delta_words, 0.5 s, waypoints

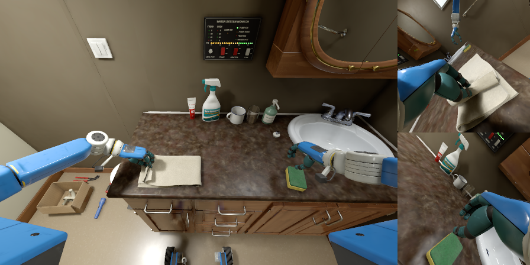R 379 505 334, -3 98 17, -16 -17 97, 32, tips 15 23 125, 21 71 125, 4 70 126. L -219 581 365, 35 94 3, -93 35 -6, 0, tips 15 -35 125, 22 -49 125, 2 -48 125. Base. Head 0 46. Camera 1452, 0 72 70, 100 0 0

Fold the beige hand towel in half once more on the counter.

R right 0 open 1t500500500i500500500m500500500 L left 8t505466484i496522488m503509495 B500500500
